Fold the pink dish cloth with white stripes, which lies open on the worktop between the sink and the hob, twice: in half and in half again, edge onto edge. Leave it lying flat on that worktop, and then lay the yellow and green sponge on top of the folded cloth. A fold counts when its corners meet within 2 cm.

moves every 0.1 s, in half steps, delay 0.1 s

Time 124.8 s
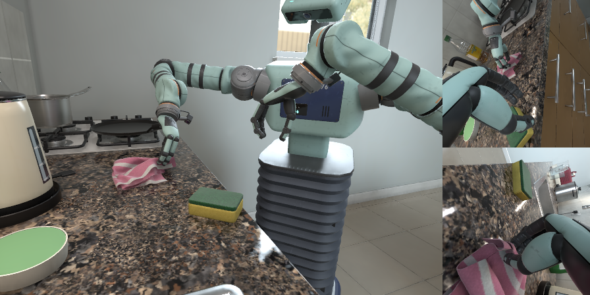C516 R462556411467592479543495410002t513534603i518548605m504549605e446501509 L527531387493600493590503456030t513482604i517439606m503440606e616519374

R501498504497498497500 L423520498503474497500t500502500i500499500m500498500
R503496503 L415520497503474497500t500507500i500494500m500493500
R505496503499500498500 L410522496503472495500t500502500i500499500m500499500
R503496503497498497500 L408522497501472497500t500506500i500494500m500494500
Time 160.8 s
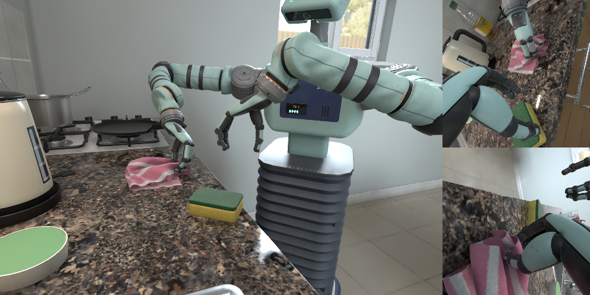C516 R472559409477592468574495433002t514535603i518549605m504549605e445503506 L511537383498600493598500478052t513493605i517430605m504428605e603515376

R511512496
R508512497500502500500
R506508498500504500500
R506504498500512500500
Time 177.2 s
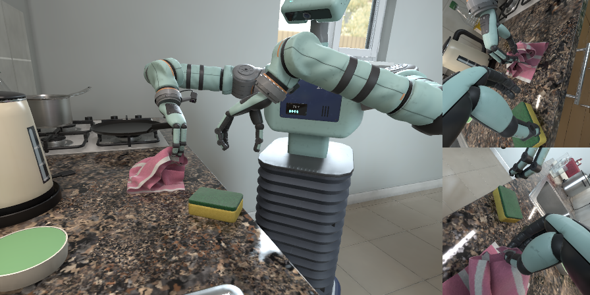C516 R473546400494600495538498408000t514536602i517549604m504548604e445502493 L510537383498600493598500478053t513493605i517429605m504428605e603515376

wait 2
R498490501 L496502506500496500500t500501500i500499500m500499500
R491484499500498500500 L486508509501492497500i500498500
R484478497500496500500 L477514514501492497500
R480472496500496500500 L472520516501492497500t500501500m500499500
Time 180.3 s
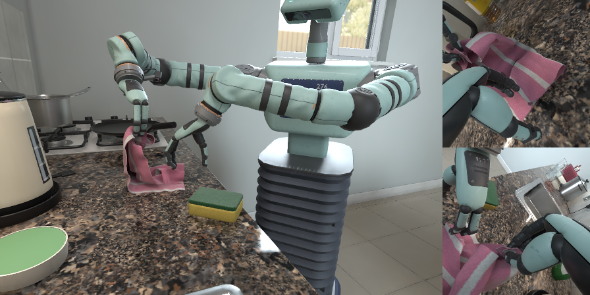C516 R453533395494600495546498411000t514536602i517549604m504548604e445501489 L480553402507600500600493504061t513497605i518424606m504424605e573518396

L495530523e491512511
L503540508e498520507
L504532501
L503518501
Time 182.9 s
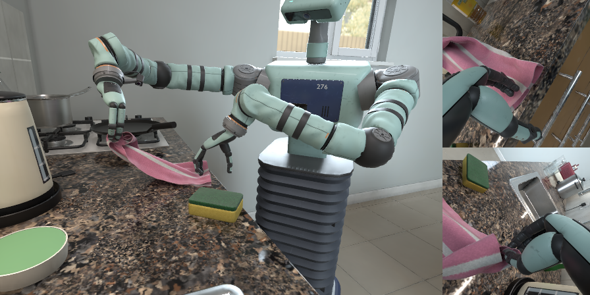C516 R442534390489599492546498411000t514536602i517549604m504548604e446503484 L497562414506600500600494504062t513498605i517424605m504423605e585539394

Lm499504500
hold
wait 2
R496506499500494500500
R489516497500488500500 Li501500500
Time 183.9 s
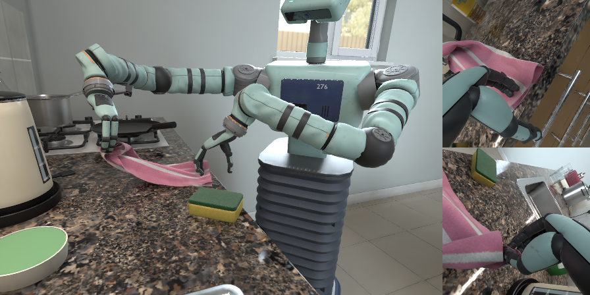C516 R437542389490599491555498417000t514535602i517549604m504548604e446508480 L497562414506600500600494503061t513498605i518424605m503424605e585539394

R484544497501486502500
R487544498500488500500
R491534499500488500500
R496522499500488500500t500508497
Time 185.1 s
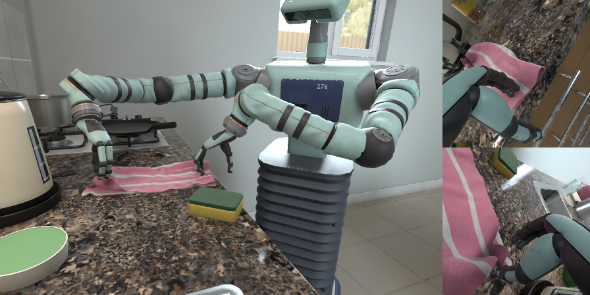C516 R433555388492599490567498426040t513513604i517565605m504565605e449515473 L497563414506600500600494504061t513498605i518424605m504425605e585539394

Li500499500
R503498501
hold
Lm500499501
Lm500499500
hold
R503494501
R502490499
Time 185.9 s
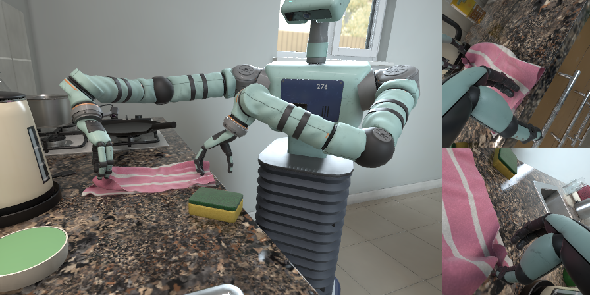C516 R433555388492599490567498426040t513513604i517566605m504565605e449515473 L497562414506600500600494503061t513498605i517423605m503424605e585539394

R501484497 Lm500499501
R503478495500510500500
R504470494502520499500
R506468498501532497500e491474518 Li501500500m500498501
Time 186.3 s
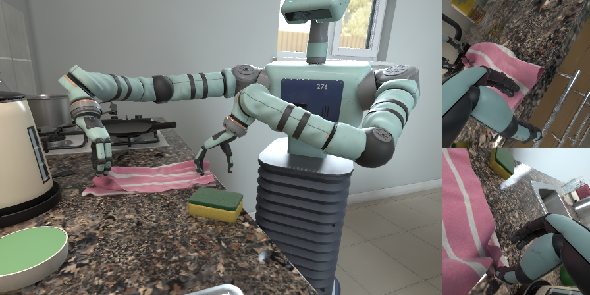C516 R432552387492599491565498424040t513513604i517566605m504565605e449514473 L497562414506600500600494503061t513498605i517423605m504424605e585539394

R509468501501542497500e490476527
R514470504501544497500e492476532
R517472507501544496500
R515478508501544496500
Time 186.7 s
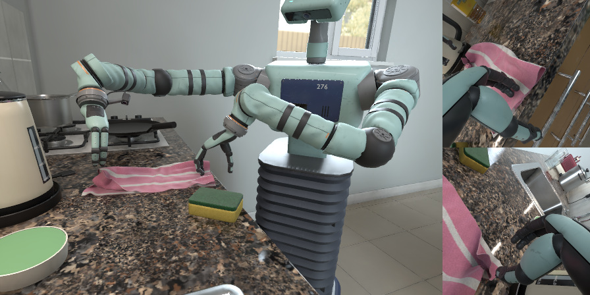C516 R434546387492599494540498409040t513513604i517566605m504565605e447508479 L497562414506600500600494503061t513498605i518424605m504424605e585539394

R510482505501542496500
R507488502501526497500 Lm499498500
Li500500499
Lm499497500
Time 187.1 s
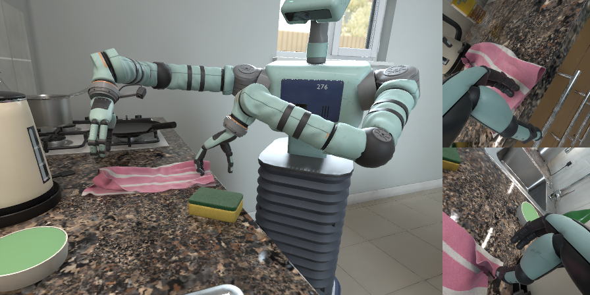C516 R436542388493600497513498401040t513513604i517566605m504565605e446504484 L497562414506600500600494504061t513498605i518424605m504424605e585539394

Li499500500
R503500501498498501500t500503500i500497500m500497500
R496510501498484501500t500504500i500498500m500499500 Lm500498501
R492522501500470500500t500508499i500495499m500497499
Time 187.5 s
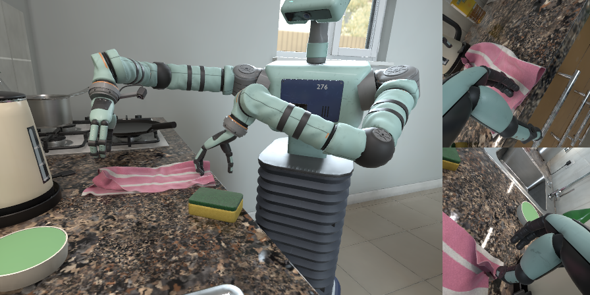C516 R436543388493600497515498401038t513514604i517564605m504564605e446504484 L497563414506600500600494503062t513498605i517423605m503423605e585539394

R487532500500466500500t500504500i500496500m500496500
R487536500500466500500i500498500m500498500
R492538501500468500500t500506499i500496500m500497500 Li501500500
R497538503500472500500t500502500i500497500m500496500
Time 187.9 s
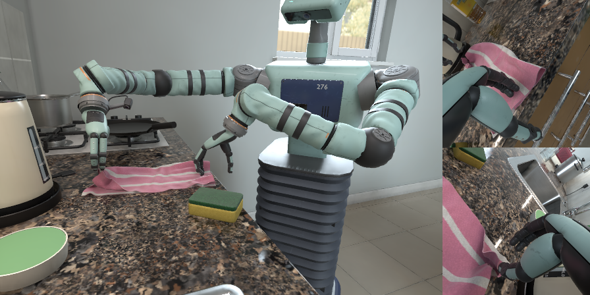C516 R433551388495600495540498408029t513519604i517561605m504561605e447510480 L497562414506600500600494503062t513498605i517424605m503424605e585539394

R501528502501484502500t500503500i500496500
R503518501t500500501i501500500m500499500 Lm501498501
R503508503t500506499i500497499m500499499
R505500503500500500500t500502500i500497500m500496500
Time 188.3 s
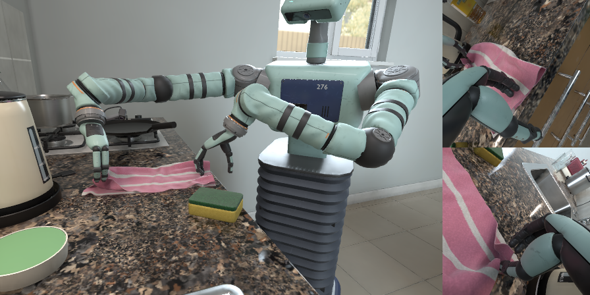C516 R432557388495600495549498413023t513522604i518557605m504558605e448514477 L497562414506600500600494503062t513498605i518424605m504424605e585539394

Rt500503500 Lm500498501
Ri500498501
Ri500499500m499500500
Rt500508498i500495499m500498499
Rt501514495i500491497m500495498
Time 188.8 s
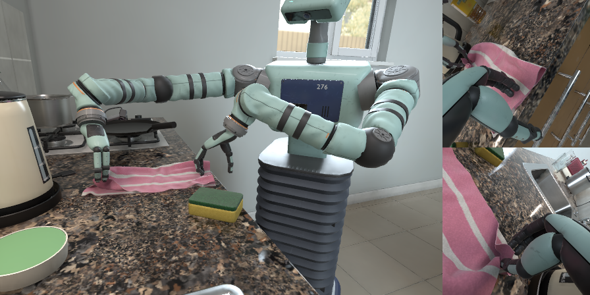C516 R433557388495600495549498413016t513525604i518554605m504554605e448515477 L497562414506600500600494504062t513498605i518424605m504424605e585539394

Rt501514495
Ri500494498m500496499
hold
hold
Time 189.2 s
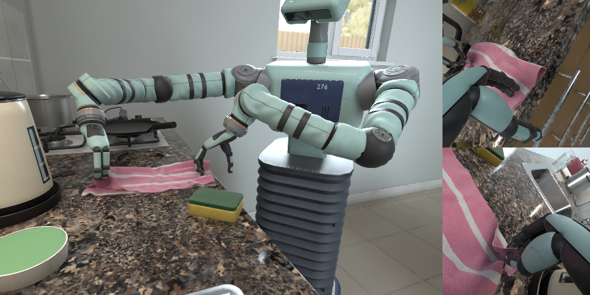C516 R433557388495600495549498413000t514536601i518548603m503549603e448515477 L497562414506600500600494504062t513498605i518424605m504424605e585539394

Rt501506499i499495499m500499500
Rm500498500
Rt501506498
R503496501500502500500t501507498i500493498m500497500
R499496496500514500500t501508497i500492497
R497494491500526500500
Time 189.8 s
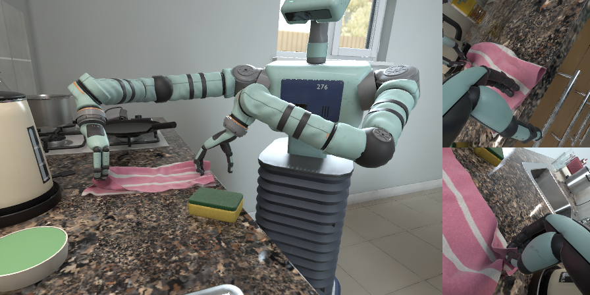C516 R433557388495600495547498412000t513537602i517548604m503546604e447515477 L497562414506600500600494504062t513498605i518424605m504424605e585539394

R493492485500530500500m500498499
R492494482500532500500
R492498482500532500500
R492500482498532501500
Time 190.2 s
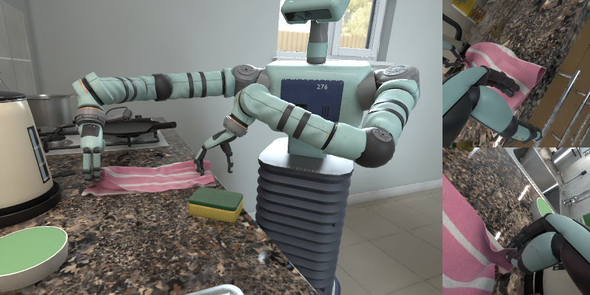C516 R431557385494600497528498404000t513537602i518548604m503546603e447513477 L497562414506600500600494504062t513498605i518424605m504424605e585539394

R492502482499532503500
R491504484501532502500
R491506486500532500500e504490486
R494504489498528501500
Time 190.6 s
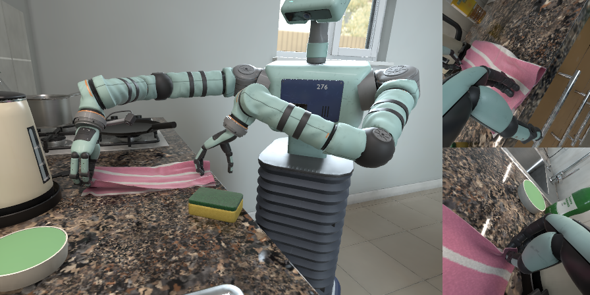C516 R428558380493600499501499400000t513537602i518548604m503545603e448512475 L497562414506600500600494504062t513498605i518424605m504424605e585539394

R499498496499516503500 Lm500497500
R502496499500506500500
R503498501500502500500
Li499500500
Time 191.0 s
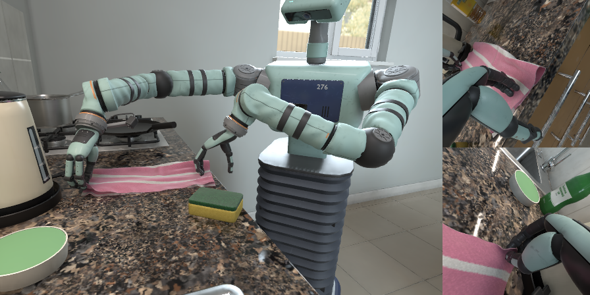C516 R427559379493600499490498401000t513537602i518548604m503545603e448510474 L497563414506600500600494504062t513498605i518424605m504423605e585539394

Lm500498501
Lm500499501
hold
hold
hold
hold
hold
hold
Lm500499501
hold
hold
hold
Lm500500501
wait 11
Lm500499500
Lm499500500
Lm499500500
Lm500500501
hold
Li501500500
hold
hold
hold
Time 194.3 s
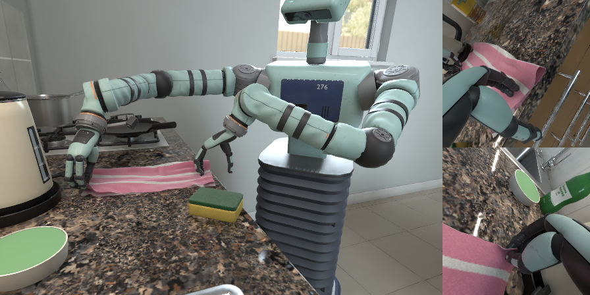C516 R427559379493600499490498401000t513537602i518548604m503545603e448510474 L497563414506600500600494504062t513498605i518424605m504423605e585539394

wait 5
Lm501501500
hold
hold
R504498501
R507502502 Li499500500
Rt501503499i500496499m500502500 Lm500500501
Rt500492501i500503500m500507501
Rt500485503i500508501m500511502
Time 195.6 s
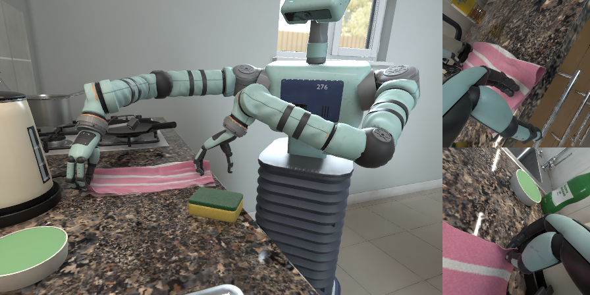C516 R428560379493600499490498401000t513537602i518548604m503546603e448511475 L497563414506600500600494504062t513498605i518424605m504423605e585539394

Rt500484503i500510501
Rt500490502i500507501 Lm500501501
hold
hold
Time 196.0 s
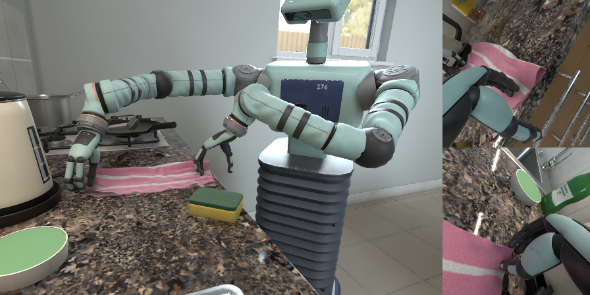C516 R428560379493600499490498401022t513522605i518557605m503556605e448511475 L497562414506600500600494504062t513498605i517424605m504423605e585539394

hold
hold
R502490493 L504498499i500501500m500501500
R502480487 L504494501500500500500t500499500i500503500
R506464487 L504484501501500502500t500494500i500505500m500503499
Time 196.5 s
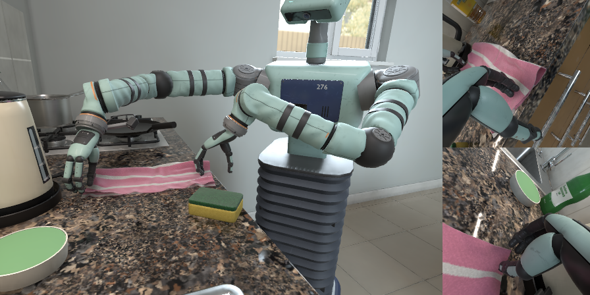C516 R428559378493600499490498401023t513521605i518557605m503557605e448511474 L497562414506600500600494504061t513498605i517424605m503424605e585539394

R513448494t500498500i500502500m500502500 L504472499499502503500t500497500i500502500m500503500
R523446520500508500500 L504462499499502503500i500503500m500502500
R534454546499518498500 L503458497501500504500i501500500m500502500
R542468562499526498500t500497500i500502500m500503500 L505458490501500504500t500499500i500502500m500501500
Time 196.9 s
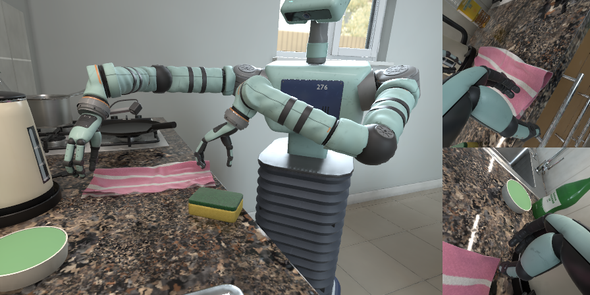C516 R431549380493600499485498401026t513520605i518559605m503558605e448506475 L497556413504600500600496503055t513494605i517428605m504427605e585536392

R543480568499532496500t500498500m500502500 L506460479499502504500t500494500i500505500m500502500
R543488568499534496500t500496500i500504500m500504500 L504468469t500501499i500501500m500500501
R545490567499534496500t500498500i500502500m500502500 L505476463t500498500i500503500m500502500
R548496568499534496500t500496500i500504500m500504500 L506478460499502504500t500501500i500498500e512482485
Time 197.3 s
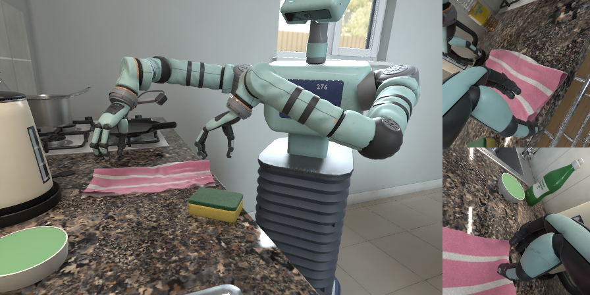C516 R440545394494600498462496407032t513517605i518561605m503561605e446499489 L497549408502600500600498502050t513492605i518431605m504428606e586533390

R548504568501534496500t500498500i500501500m500502500 L506478462t500498500i500499500m500503500e515478480
R545512561501534496500t500496500i500504500m500504500 L506482466t500497500i500502500m500501500e512482485
R540518550499534496500t500498500i500501500m500501500 L505486471501500504500t500499500i500501500m500502500
R532516538499534496500t500496500i500505500m500504500 L504486480499500504500t500498500i500502500
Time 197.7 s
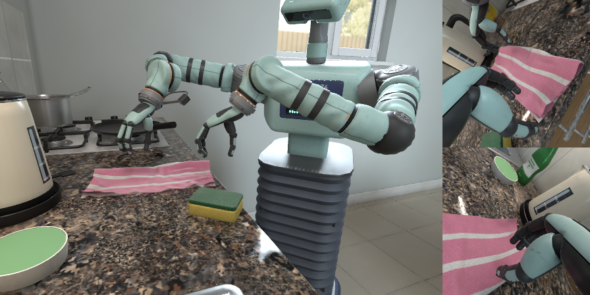C516 R449547408496600498440496420038t512514605i518565605m503565605e446494499 L498545400500600500600500501048t513491605i518431605m504430605e588528386

R521512527501532496500 L504492488499502503500t500499500i501500500
R513504513501520497500 L503494495i501500500
R506500504 L502496499501500502500i500499500
hold
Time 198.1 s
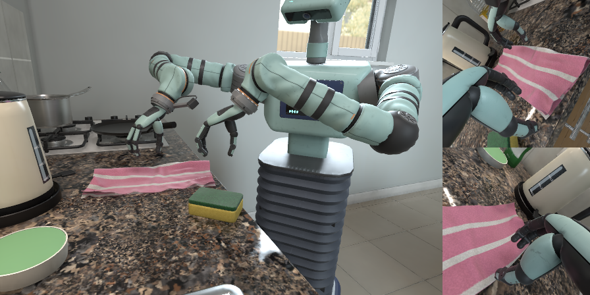C516 R453550412498600498426497433045t512511605i518568605m503568605e446494499 L498544397498600500600502500046t513490605i518432605m504431605e590528386

Li499500500
R504498499
R511502488 L504498494504498501500
R516508478500502500500 L504500486508496499500
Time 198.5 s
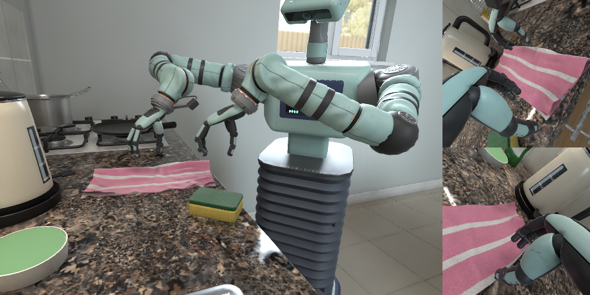C516 R453550412498600498426498433045t512511605i518569605m503568605e446494499 L498544397497600500600503500046t513490605i517431605m504431605e590528386

R521514468500504500500 L504502480509496501500
R523518461 L504502475509496501500
R523522461501502502500 L505500471511496501500
R521524468 L504502469511496501500
